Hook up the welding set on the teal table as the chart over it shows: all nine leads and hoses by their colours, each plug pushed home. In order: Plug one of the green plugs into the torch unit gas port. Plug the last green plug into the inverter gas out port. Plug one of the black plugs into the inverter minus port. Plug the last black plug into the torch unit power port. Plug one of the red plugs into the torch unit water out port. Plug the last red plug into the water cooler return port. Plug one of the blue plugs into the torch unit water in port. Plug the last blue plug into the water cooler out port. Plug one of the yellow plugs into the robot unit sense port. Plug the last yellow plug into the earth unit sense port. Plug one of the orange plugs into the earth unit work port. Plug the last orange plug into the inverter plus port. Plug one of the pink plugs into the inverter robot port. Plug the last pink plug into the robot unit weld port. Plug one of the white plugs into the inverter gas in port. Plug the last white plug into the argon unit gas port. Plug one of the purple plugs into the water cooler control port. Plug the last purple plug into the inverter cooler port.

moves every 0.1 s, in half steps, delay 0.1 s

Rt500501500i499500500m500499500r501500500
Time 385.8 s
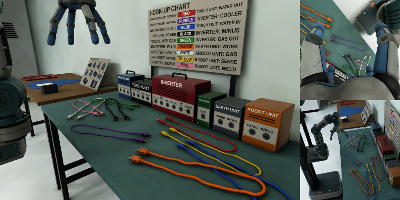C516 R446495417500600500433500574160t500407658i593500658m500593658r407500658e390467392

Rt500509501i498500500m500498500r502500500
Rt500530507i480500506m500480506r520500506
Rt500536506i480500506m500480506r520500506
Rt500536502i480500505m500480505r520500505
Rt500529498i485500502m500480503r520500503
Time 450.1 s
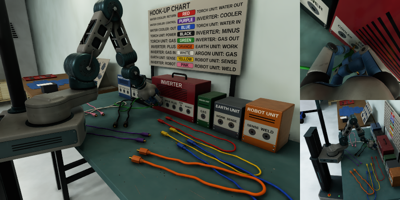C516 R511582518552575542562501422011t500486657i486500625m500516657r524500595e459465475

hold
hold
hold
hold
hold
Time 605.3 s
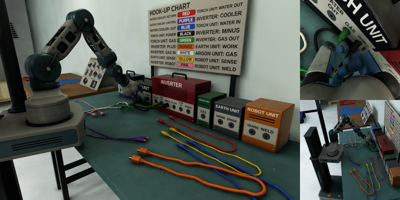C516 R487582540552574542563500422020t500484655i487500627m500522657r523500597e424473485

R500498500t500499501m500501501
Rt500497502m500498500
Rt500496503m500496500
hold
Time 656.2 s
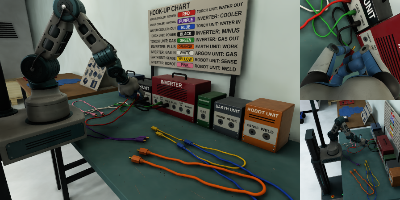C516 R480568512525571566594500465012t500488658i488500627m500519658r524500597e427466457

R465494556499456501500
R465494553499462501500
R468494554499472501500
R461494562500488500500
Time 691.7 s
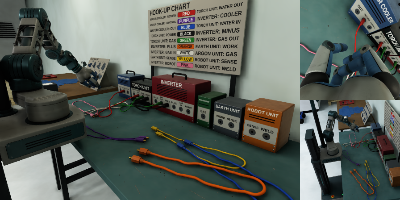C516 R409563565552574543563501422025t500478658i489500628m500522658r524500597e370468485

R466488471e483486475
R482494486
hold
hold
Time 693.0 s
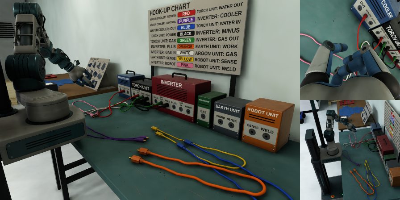C516 R404562560552574542563500422025t500478658i489500628m500522658r524500597e369465483

hold
B498500495
B493500483
B486500467
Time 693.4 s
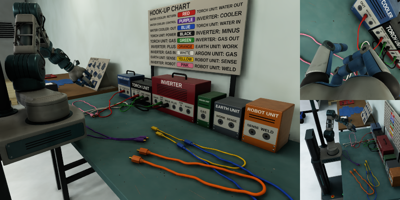C516 R404562560553574542562500422025t500478658i489500628m500522658r524500597e369465483

R501500499 B480501453
B476501442
R504500498 B473502435
B470502430
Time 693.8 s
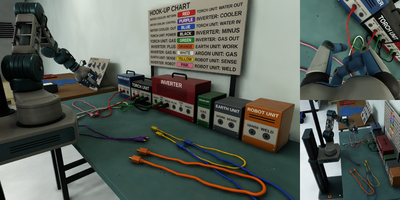C516 R420562551558574534550500413025t500478658i489500628m500522658r524500597e375465480

B469502428
B470502431
B472502436
B476501444
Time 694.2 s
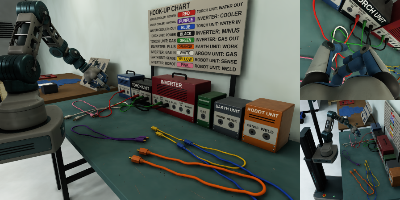C516 R440562535564574520530500405025t500478658i489500628m500522658r524500597e380465476

B481501455
R499500502 B486501468
B492500483
R497500501 B501500498
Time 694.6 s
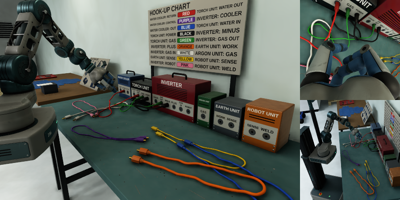C516 R449562525566574513518500402025t500478658i489500628m500522658r524500597e382465473

R497500501 B514500511
B528501521
B540501529
R502500501 B550502535
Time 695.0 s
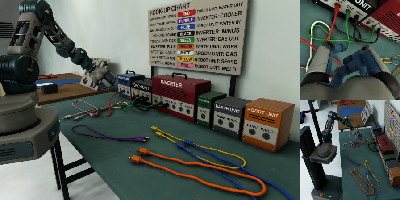C516 R450562528566574514521500402025t500478658i489500628m500522658r524500597e384465475

B557502540
R499500502 B560503543
B559502542
B554502538
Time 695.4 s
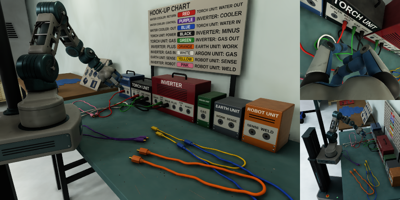C516 R457562546563574523534500406025t500478658i489500628m500522658r524500597e401465485

B545502532
B534501524
B520501512
R501500498
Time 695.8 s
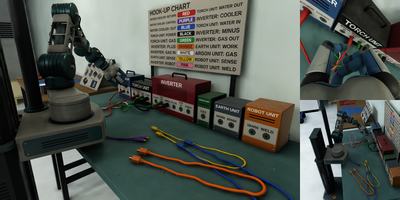C516 R460562558561574528542500409025t500478658i489500628m500522658r524500597e409465492

hold
hold
hold
hold
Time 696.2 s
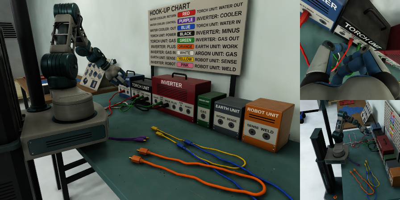C516 R461562558561574529542500409025t500478658i489500628m500522658r524500597e409465492

hold
R513500477500494500500 B500500500
R527502453501486498500
R540502430501480498500
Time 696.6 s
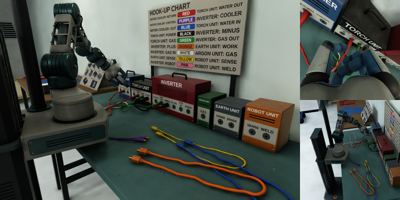C516 R462562556560574530545500411025t500478658i489500628m500522658r524500597e411463488

R544504421501476498500
R550506411500474500500e534470429
R553506408500474500500e529476425
R545504415501476498500e519486433
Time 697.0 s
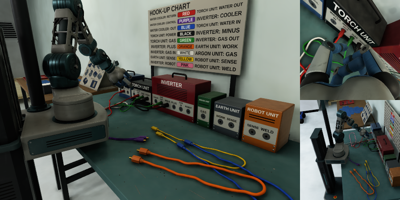C516 R472563539555573541560500420025t500478658i489500628m500522658r524500597e417457474

R538504429501480498500e510494446
R535504437500480500500e510498453
R540502430500480500500e522502457
R546504420500478500500e536504457
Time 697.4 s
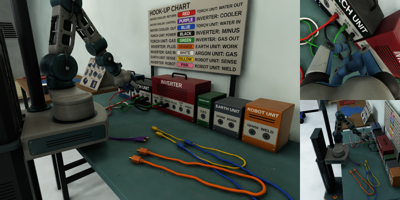C516 R479564524549572549571500430025t500478658i489500628m500522658r524500597e420456464

R552506417501476498500e552508458
R552506412503474499500e562516450
R554506409503472499500e565524443
R556508403503470499500e575526439
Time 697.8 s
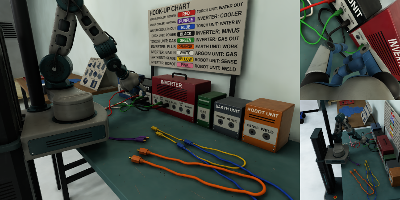C516 R488565510541571557581500441025t500478658i489500628m500522658r524500597e428458457

R557508401503470499500e588522448
R559510402502472501500e595520456
R559510405502472501500e598522455
R556510403502470501500e597526450
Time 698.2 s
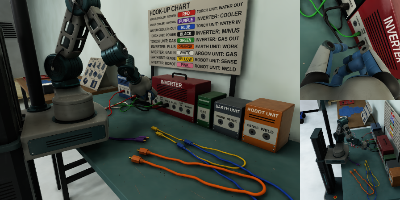C516 R499566490530570565591500459025t500478658i489500628m500522658r524500597e444462446

R554512402502470501500e600526445
R556512403502470501500e602528441
R558512404502470501500e603528437
R556512403502472501500e599532432
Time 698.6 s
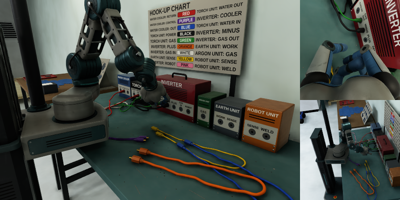C516 R510567471516569571598500479025t500478658i489500628m500522658r524500597e464467435

R555512404502472501500
R557512405502472501500
R555512407503472499500
R555514407503472499500
